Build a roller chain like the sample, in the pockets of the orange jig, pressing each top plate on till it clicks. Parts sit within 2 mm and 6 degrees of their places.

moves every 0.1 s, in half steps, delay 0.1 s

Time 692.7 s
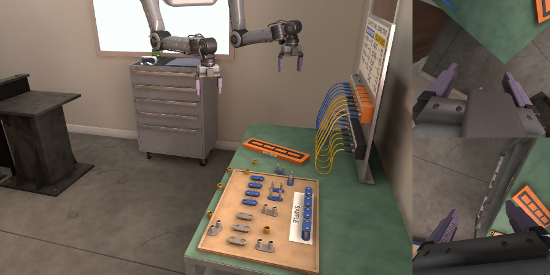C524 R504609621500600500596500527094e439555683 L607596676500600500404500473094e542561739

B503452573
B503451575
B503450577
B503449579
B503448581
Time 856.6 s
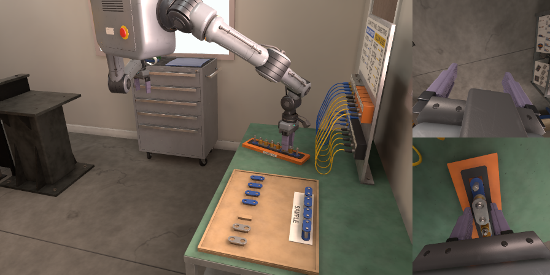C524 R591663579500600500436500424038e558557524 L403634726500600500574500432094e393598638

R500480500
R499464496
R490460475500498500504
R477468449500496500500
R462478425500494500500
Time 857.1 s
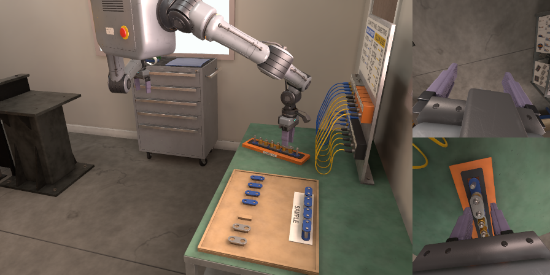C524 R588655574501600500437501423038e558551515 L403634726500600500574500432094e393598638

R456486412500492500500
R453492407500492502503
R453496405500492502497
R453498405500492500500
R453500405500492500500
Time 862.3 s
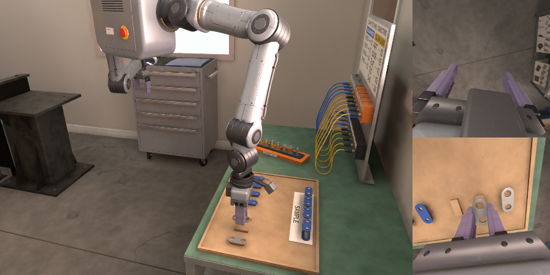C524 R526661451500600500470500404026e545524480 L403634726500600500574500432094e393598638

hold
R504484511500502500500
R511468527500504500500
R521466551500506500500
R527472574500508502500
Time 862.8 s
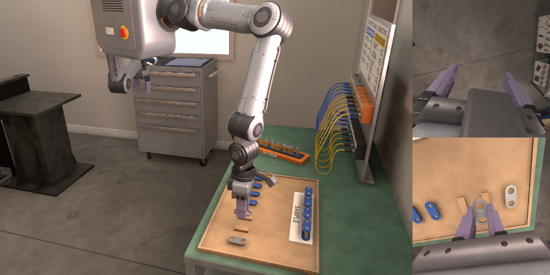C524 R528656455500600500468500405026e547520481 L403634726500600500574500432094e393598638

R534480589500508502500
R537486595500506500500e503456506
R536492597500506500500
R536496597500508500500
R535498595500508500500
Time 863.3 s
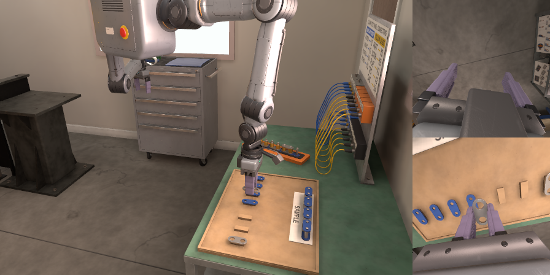C524 R538652481500600500462500408026e549508483 L403634726500600500574500432094e393598638

R537500595500508500500
R538500597500506500500
R536500597500506500500
R538500597500508500500
R536500597500508502500
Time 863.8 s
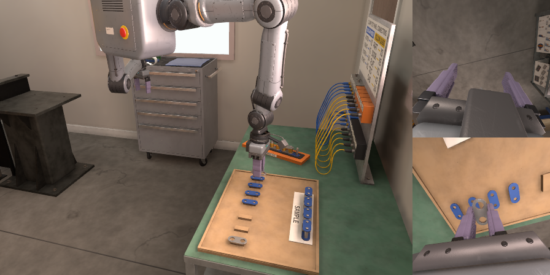C524 R548652507500600500455500411026e550509484 L403634726500600500574500432094e393598638

R537500595500508500500
R537500595500506500500
R536500597500506500500
R536500597500508500500
R536500597500508500500
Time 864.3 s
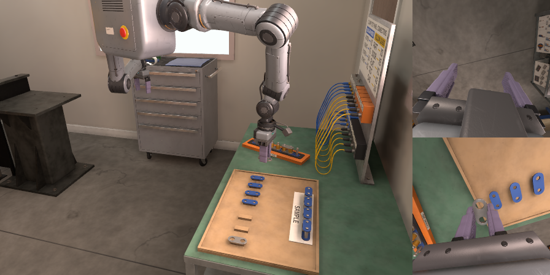C524 R558652534500600500449500414026e552522487 L403634726500600500574500432094e393598638

R537500595500508500500
R537500595500506500500
R536500597500506500500
R536502597500508500500
R535502595500508500500
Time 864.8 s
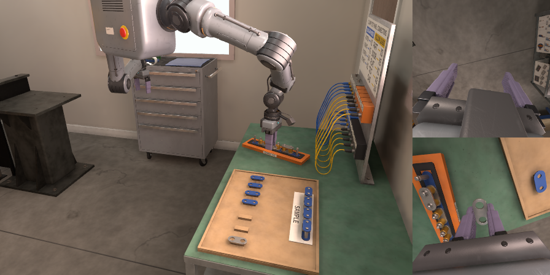C524 R568652561500600500443500418026e555541498 L403634726500600500574500432094e393598638

R535504593500506498500
R534506589500506498500
R527510574500508500500
R523512559500508500500
R515514538500506500500
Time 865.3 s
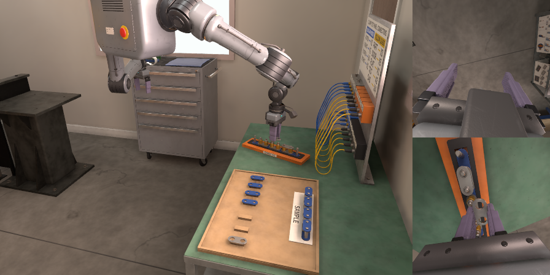C524 R578654586500600500437500422026e558557522 L403634726500600500574500432094e393598638

R508514523
R504510509500502498500
hold
hold
hold
R500512500495500505500
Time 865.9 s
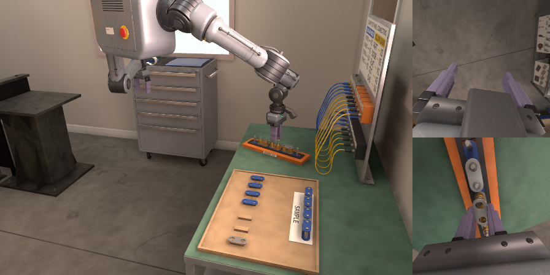C524 R579656589500600500435500424026e557558525 L403634726500600500574500432094e393598638

R500522500490500510500
R501522504488500510500
R502516502489500508500
R500510500493500505500
R500506498
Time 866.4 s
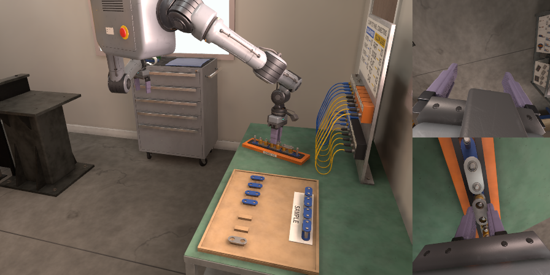C524 R579661590493599491436489424026e557561536 L403634726500600500574500432094e393598638

R497504496
R497502494
R497500496502500500500
R497500496504500497500
R497502496509500492500
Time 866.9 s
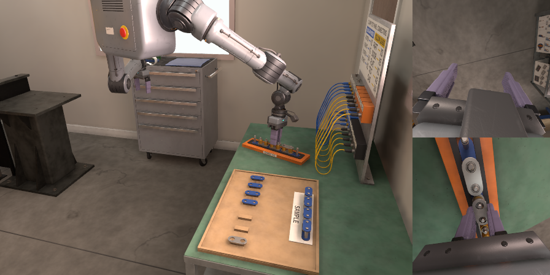C524 R579662589492599491436488424026e557561535 L403634726500600500574500432094e393598638

R500502498514500489500
R500502500510500490500
R500502502505500495500
R500502502
hold
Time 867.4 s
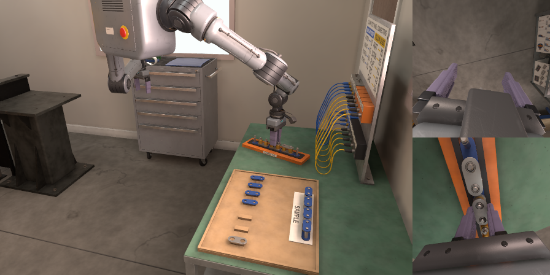C524 R578662589500600500436500424026e556561527 L403634726500600500574500432094e393598638

hold
R500502500
R500504500
R500508500
R500510500
R500510500
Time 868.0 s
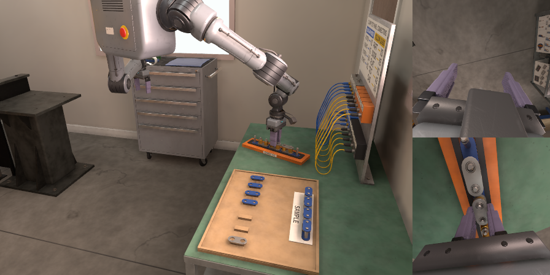C524 R579663589500600500436500424026e556561527 L403634726500600500574500432094e393598638

R500512500
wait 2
R500506500
R500502500
R500498500
R500494500
hold
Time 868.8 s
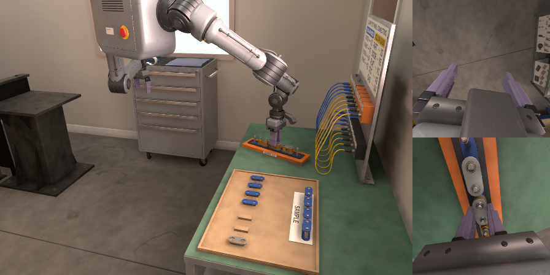C524 R579663589500600500436500423026e556561527 L403634726500600500574500432094e393598638

R500496500
hold
hold
R500502500
R500506500500500500515
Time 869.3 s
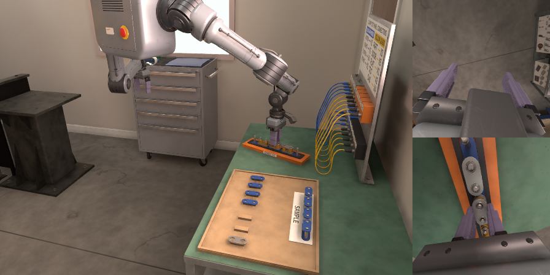C524 R579662589500600500436500424026e556561527 L403634726500600500574500432094e393598638

R500506500500500500512
hold
hold
hold
hold
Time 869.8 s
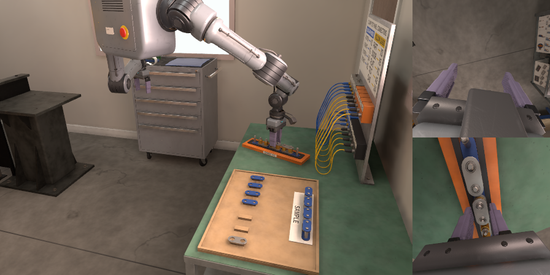C524 R579663589500600500436500424038e556561527 L403634726500600500574500432094e393598638

R500496500
R500480500e509484492
R499464496
R494460477500498500500
R481468451500496500504
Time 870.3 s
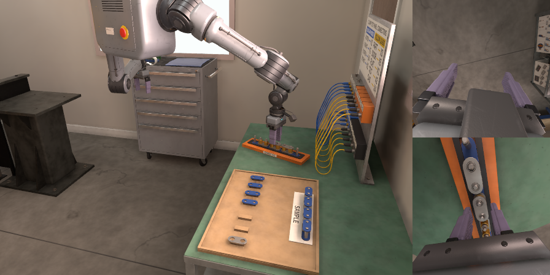C524 R579659589500600500436500423038e558558525 L403634726500600500574500432094e393598638

R472478424500494500500
R466486409500494500500
R464492403500494500500
R464496403500492502504
R464498403500492502497
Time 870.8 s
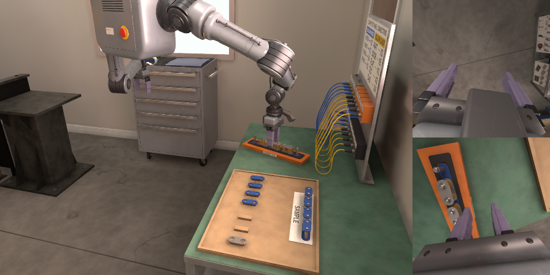C524 R570653565501600500440500420042e556544501 L403634726500600500574500432094e393598638

R464500403500494500500
R462500403500494500500
R462500403500492500500
R464500403500492500500
R464500403500494502500
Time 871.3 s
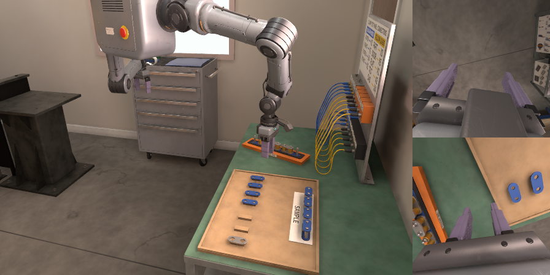C524 R561652541500600500445500416039e553529489 L403634726500600500574500432094e393598638

R464500403500494502500
R464500403502494500500
R464500403502494500500
R464500403500492500500
R464500403500492500500
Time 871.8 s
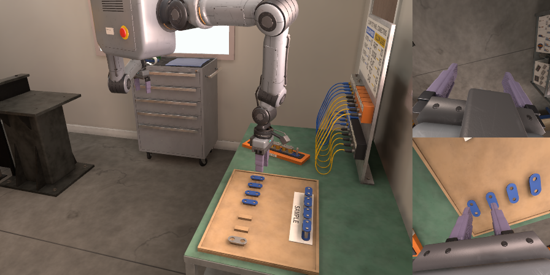C524 R550652511500600500451500413039e550510485 L403634726500600500574500432094e393598638

R462500403500494500500
R464500403500494500500
R464502403500492500500
R464500403500492500500
R464500403500494500500
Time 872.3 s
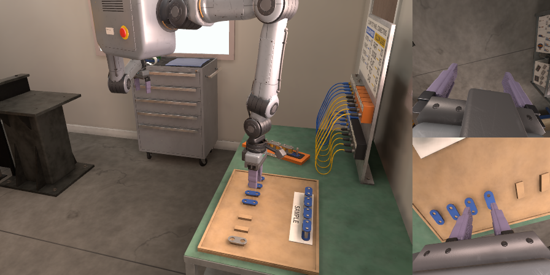C524 R541653486500600500457500410039e550507484 L403634726500600500574500432094e393598638

R464502401500494498500
R462502401500494498500
R462506403500494500500
R465510405500494500500
R466516409500492500500
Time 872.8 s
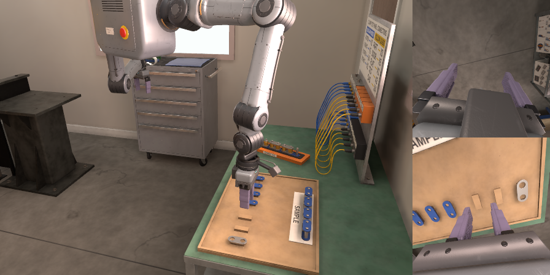C524 R530653459500600500463500407039e548514482 L403634726500600500574500432094e393598638

R467522415500492500500
R473530430500494500500
R481534449500494500500
R489532472
R496526489498496498500
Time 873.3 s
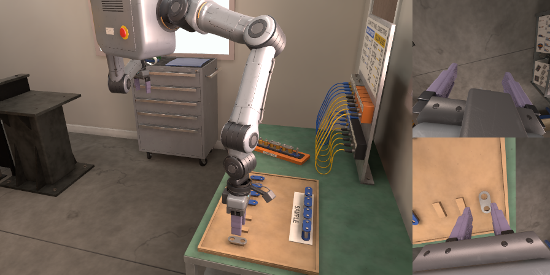C524 R522661437499600501470501405039e540532477 L403634726500600500574500432094e393598638

R499514496
R502504500
R502500500
hold
R500502502
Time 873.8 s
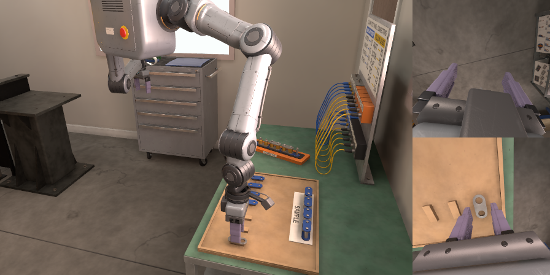C524 R522663436500600500471500404039e540533477 L403634726500600500574500432094e393598638

R500516502
R500528502500502500500
R500528502
R500520500
R500510498
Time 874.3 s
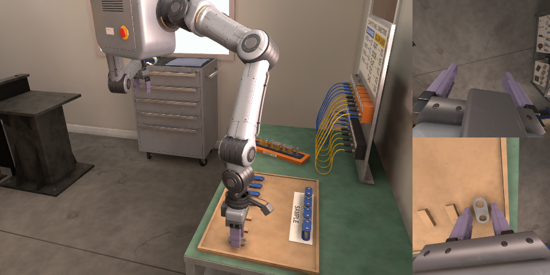C524 R522669437500600500470500405039e538537477 L403634726500600500574500432094e393598638

hold
hold
R500498500500500500461
hold
hold
hold
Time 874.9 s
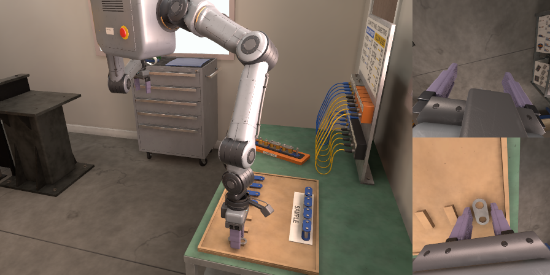C524 R522669437500600500470500405039e537538477 L403634726500600500574500432094e393598638

hold
hold
hold
R500492500
R500482500
R502472500
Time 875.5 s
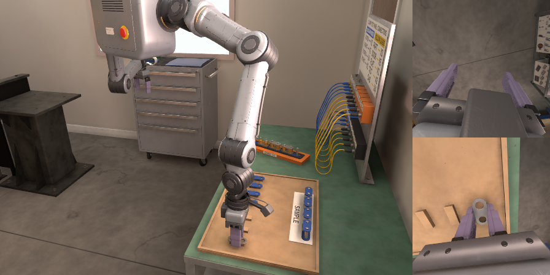C524 R522669437500600500470500405026e538538477 L403634726500600500574500432094e393598638

R500466500
R500470500
R500478500
R500488500
hold
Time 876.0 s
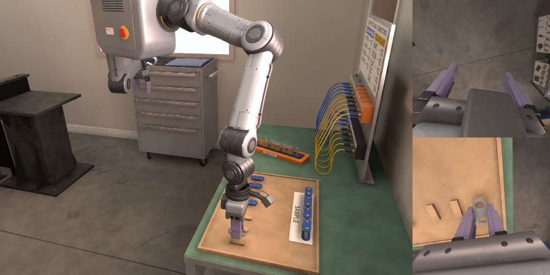C524 R522661437500600500470500405026e541531477 L403634726500600500574500432094e393598638

hold
hold
R504484513500502500500
R508466531500504500500
R518464558500504500500
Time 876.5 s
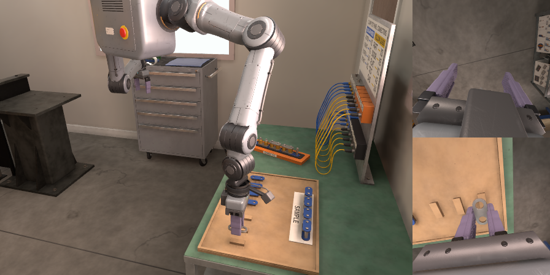C524 R522658439500600500469500405026e542529478 L403634726500600500574500432094e393598638

R523472585500506500500
R526482599500508502500
R528488603500508502500
R529494605502506500500
R529498605502506500500
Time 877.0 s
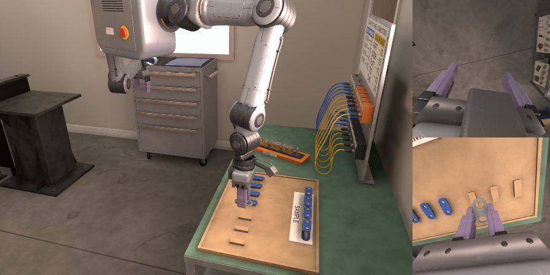C524 R530652466500600500463500407026e549511483 L403634726500600500574500432094e393598638

R527498605500506502500e498474500
R529498605500506502500e498484500
R529500605500508500500
R528500603500508500500
R529500605500506500500
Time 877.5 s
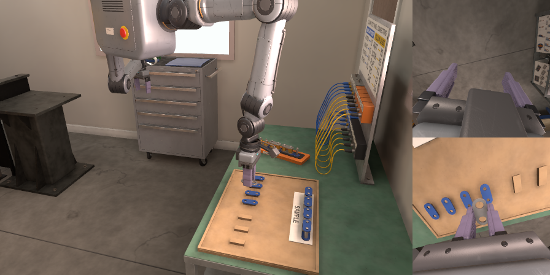C524 R538652496500600500456500410026e549508484 L403634726500600500574500432094e393598638

R529500605500506500500
R529500605500506500500
R527500605500506500500
R527500605500508500500
R529500605500508500500
